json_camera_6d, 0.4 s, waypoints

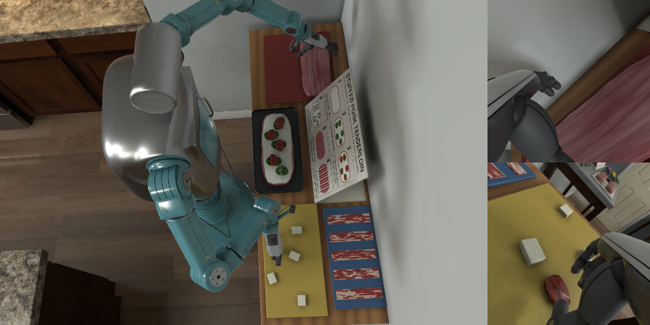R 117 315 1464, 9 38 92, 7 92 -39, 27, tips 16 18 107, 16 76 108, 6 43 74. L 306 -448 1715, 9 38 92, -100 4 8, 96, tips 15 32 111, 21 -125 112, 4 -125 113. Base. Camera 2367, -9 -38 -92
{"right": {"position": [0.117, 0.315, 1.464], "rotation": [0.993, -0.101, -0.061, 0.070, 0.918, -0.390], "gripper": 0.027, "thumb": [0.016, 0.018, 0.107], "index": [0.016, 0.076, 0.108], "middle": [0.006, 0.043, 0.074]}, "left": {"position": [0.306, -0.448, 1.715], "rotation": [0.011, 0.923, -0.384, -0.996, 0.045, 0.080], "gripper": 0.096, "thumb": [0.015, 0.032, 0.111], "index": [0.021, -0.125, 0.112], "middle": [0.004, -0.125, 0.113]}, "base": [0.000, 0.000, 0.000]}

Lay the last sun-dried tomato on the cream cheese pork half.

{"right": {"position": [0.119, 0.324, 1.486], "rotation": [0.995, -0.069, -0.074, 0.035, 0.921, -0.388], "gripper": 0.027, "thumb": [0.015, 0.018, 0.107], "index": [0.016, 0.075, 0.107], "middle": [0.006, 0.043, 0.074]}, "left": {"position": [0.306, -0.448, 1.715], "rotation": [0.011, 0.923, -0.384, -0.996, 0.045, 0.080], "gripper": 0.096, "thumb": [0.014, 0.032, 0.110], "index": [0.021, -0.125, 0.112], "middle": [0.004, -0.125, 0.113]}, "base": [0.000, 0.000, 0.000]}
